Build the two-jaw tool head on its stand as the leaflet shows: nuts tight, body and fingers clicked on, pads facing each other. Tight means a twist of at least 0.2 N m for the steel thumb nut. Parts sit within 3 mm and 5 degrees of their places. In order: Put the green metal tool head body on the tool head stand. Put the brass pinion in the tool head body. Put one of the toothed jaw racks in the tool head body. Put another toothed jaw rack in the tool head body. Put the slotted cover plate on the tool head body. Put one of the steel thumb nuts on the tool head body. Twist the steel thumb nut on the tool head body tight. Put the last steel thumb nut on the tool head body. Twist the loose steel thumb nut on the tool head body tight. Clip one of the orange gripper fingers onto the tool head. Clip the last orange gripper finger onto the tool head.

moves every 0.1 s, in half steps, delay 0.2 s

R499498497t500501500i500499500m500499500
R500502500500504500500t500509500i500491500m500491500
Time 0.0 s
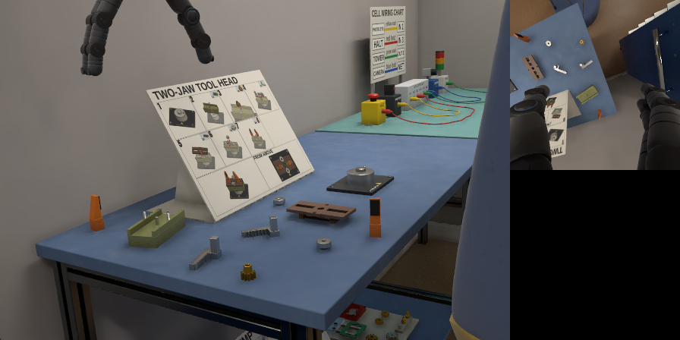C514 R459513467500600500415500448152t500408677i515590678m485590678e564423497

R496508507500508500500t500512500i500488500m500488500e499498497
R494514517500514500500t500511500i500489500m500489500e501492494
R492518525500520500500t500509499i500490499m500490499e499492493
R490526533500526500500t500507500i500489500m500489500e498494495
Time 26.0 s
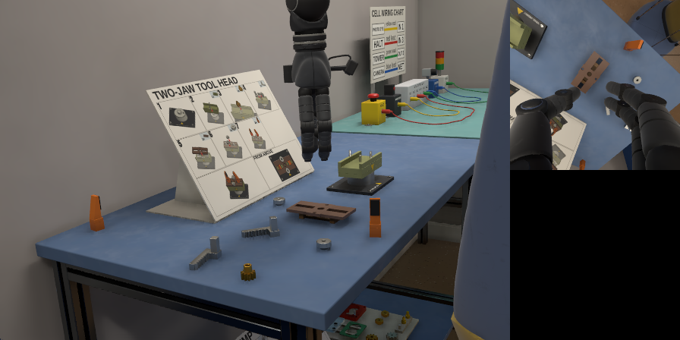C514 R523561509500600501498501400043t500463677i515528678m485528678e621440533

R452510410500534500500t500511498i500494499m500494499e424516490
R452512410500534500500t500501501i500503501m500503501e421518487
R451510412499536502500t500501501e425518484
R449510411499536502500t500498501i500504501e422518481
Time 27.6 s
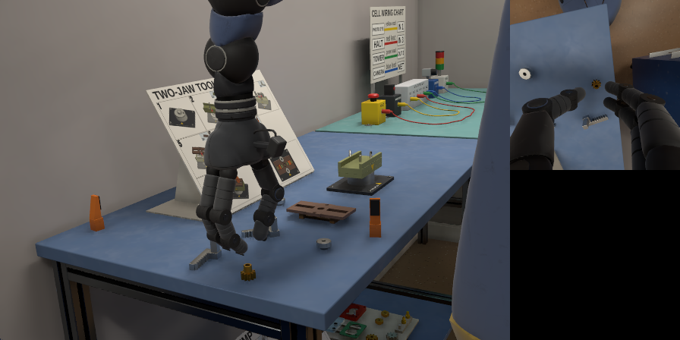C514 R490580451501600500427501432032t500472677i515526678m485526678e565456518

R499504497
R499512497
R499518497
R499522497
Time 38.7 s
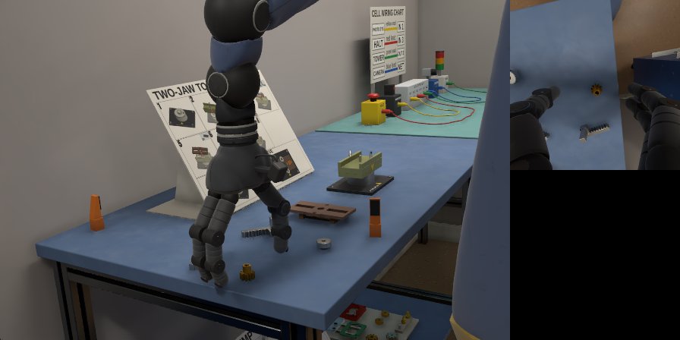C514 R490589451500600500427500432114t500428677i515564678m485565678e562462520

Rt500509500i500488497m500489500
Rt500509500i500488492m500488496
Rt500509500i500488487m500488491
Rt500509500i500488485m500488486
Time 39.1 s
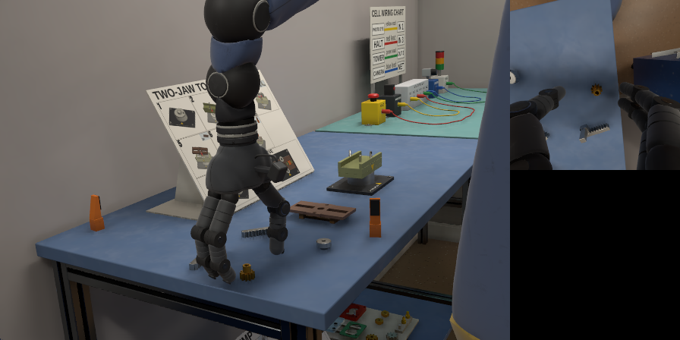C514 R490589451500600500427500432090t500438677i515549678m485552678e562463520

Rt500509499i500489489m500489485
Rt500511492i500491494m500490490
Rt500512487i500498498m500491495
Rt500512484i500497500m500498499
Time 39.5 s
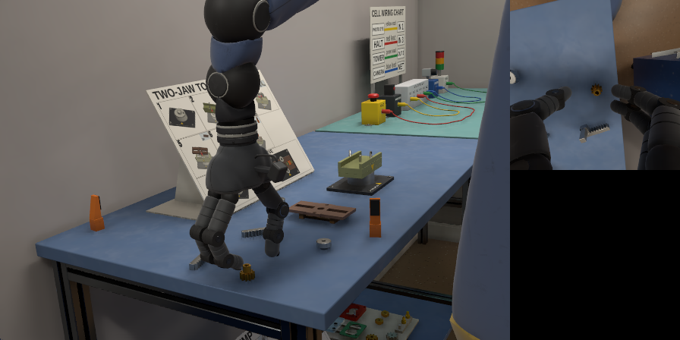C514 R490589451500600500427500432064t500449677i515533662m485536665e562462520

Rt500512488i500498500m500497500
Rt500509494m500498500
Rt500504501i500499500m500499500
Rt500496504i500497499m500497499
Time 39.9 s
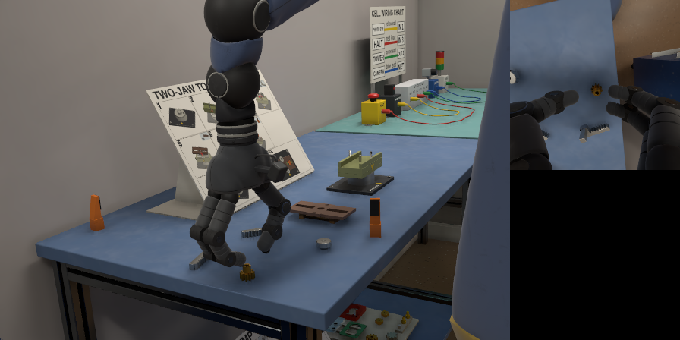C514 R490589451500600500427500432043t500464661i515529660m485530660e562462520

Rt500499499i500499500m500499500
Rt500504498
Rt500505497i500501500
hold
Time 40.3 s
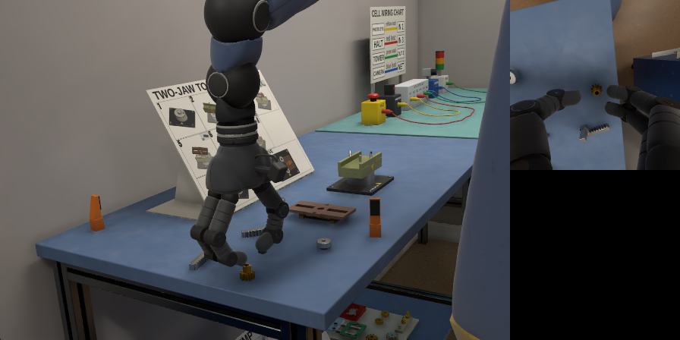C514 R490589451500600500427500432039t500466662i515527660m485527660e562463520

hold
R499502497
R499508497
R499514497
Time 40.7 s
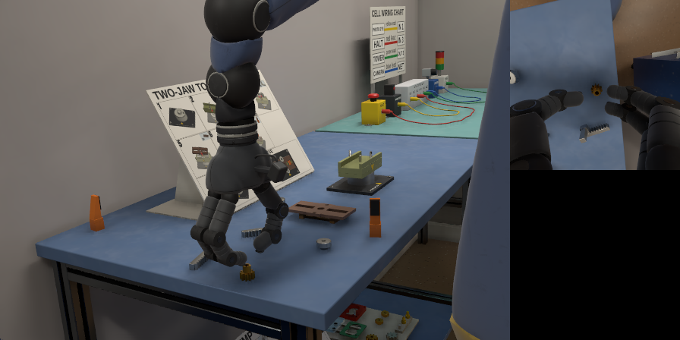C514 R490589451500600500427500432034t500470659i515527660m485527660e562463520

R499518497
R499520497
R501520498
R501516498
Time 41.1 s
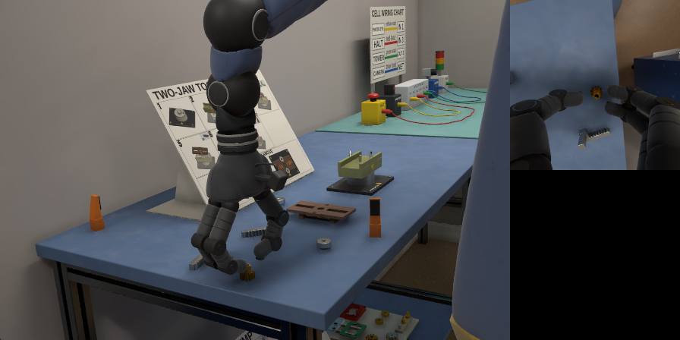C514 R490592451501600500427500432034t500470659i515528660m485527660e561465520

R499510497
hold
R499500497
hold
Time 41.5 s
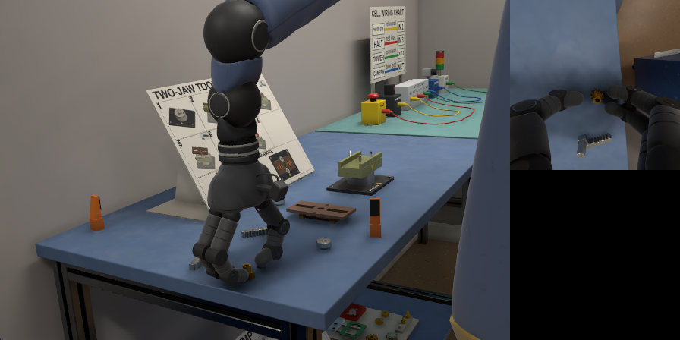C514 R490596451501600500427500432034t500470659i515528660m485527660e561468520

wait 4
R499500497
R499502497
R499502497
R499502497
hold
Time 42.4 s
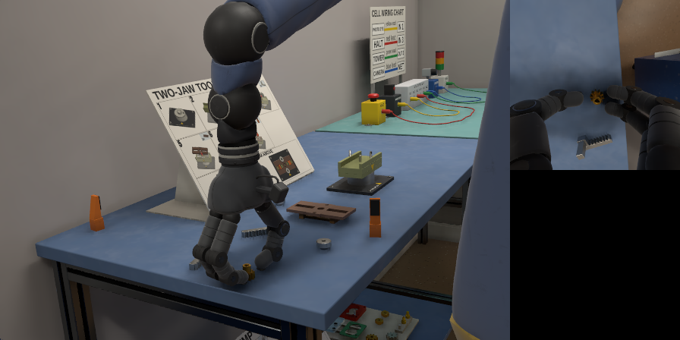C514 R490596451501600500427500432034t500470659i515528660m485527660e560468520

R499502497
R499502497
R501502498
R501502498
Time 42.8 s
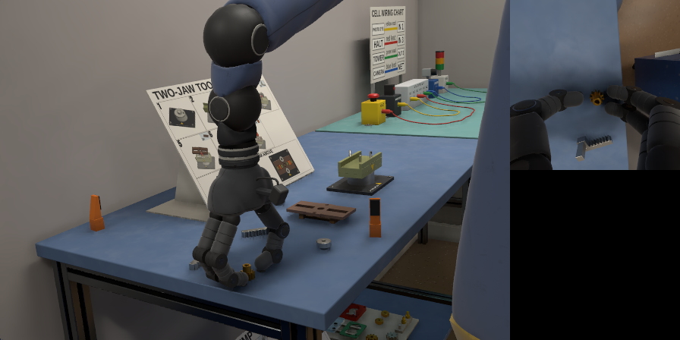C514 R490597451500600500427500432034t500470659i515528660m485527660e560469520

R499502497
R499498497m500501500
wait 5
Rt500503500i500498500m500498500
Rt500505500i500495500m500495500
hold
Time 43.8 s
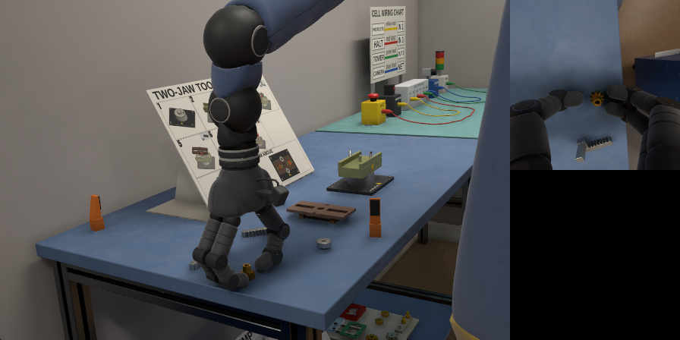C514 R490597451500600500427500432034t500471659i515527660m485528660e560469520

Rt500504500i500495500m500495500
Ri500495500m500495500
Rt500502500i500495500m500495500
Rt500503500i500495500m500495500
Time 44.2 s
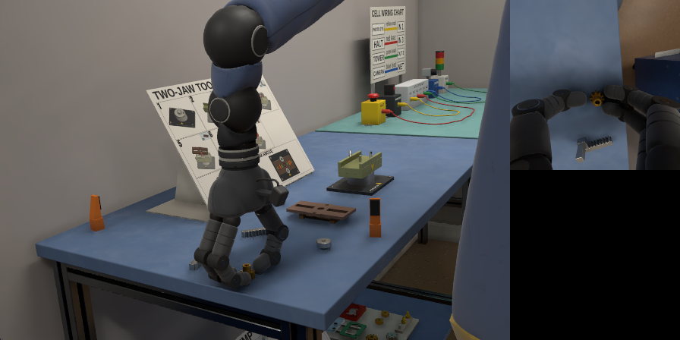C514 R490598451500600500427500432024t500476659i515522660m485522660e560469520

Rt500504500i500495500m500495500
Rt500504500i500495500m500495500
Rt500504500i500495500m500495500
Rt500500499i500500499m500500499
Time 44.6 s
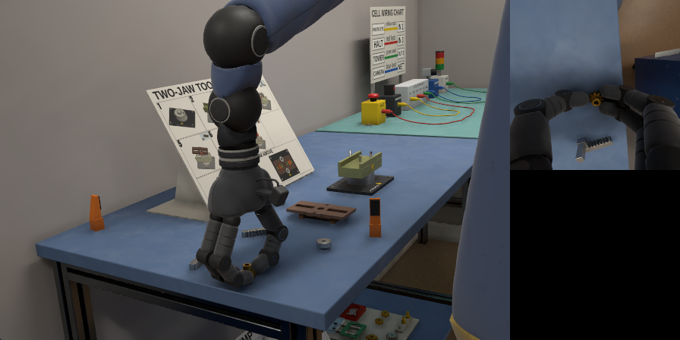C514 R490597451501600500427500432015t500479659i515517660m485517660e560469520

R499500497t500502498i500499499m500499499
hold
R499500497t500503498i500497499m500497499
Rt500503499
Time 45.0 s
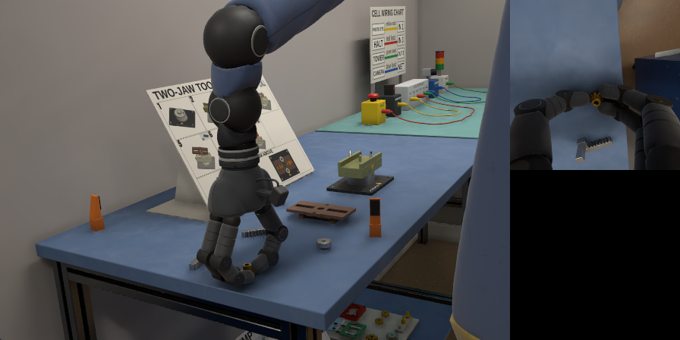C514 R490598451501600500427500432013t500480658i515516660m485516660e560469520

hold
R501500498
hold
hold
R499502497
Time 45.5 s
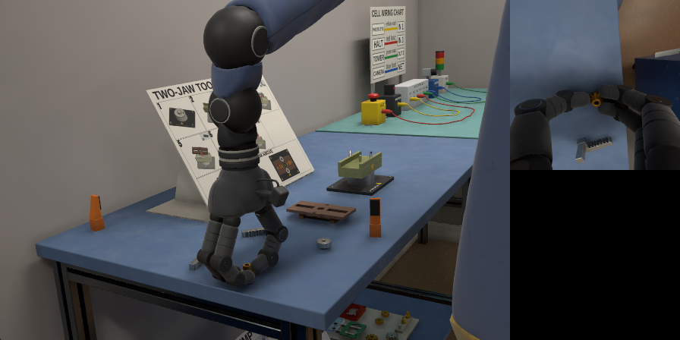C514 R490598451500600500427500432012t500480658i515515659m485515659e560469520

R499500497
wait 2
R499496497
R499494497
R499490497
R499486497
R499484497
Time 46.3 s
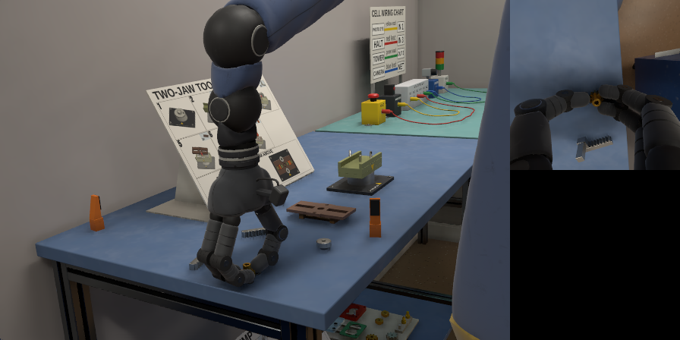C514 R490597451501600500427500432012t500480658i515515660m485515660e560469520

R499484497
R499484497
R499484497
R501488498
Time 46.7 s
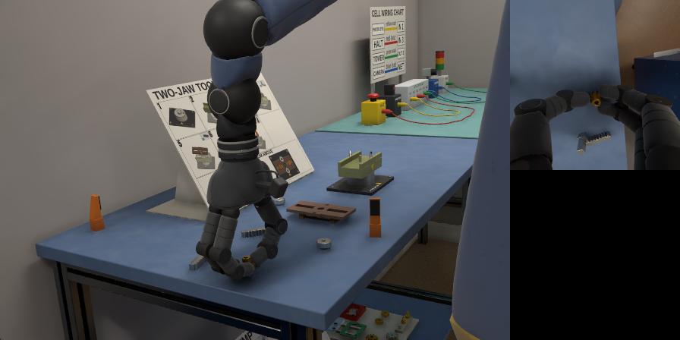C514 R490594451500600500427500432012t500480658i515515660m485515660e561467520

R501492498
hold
R499496497
hold
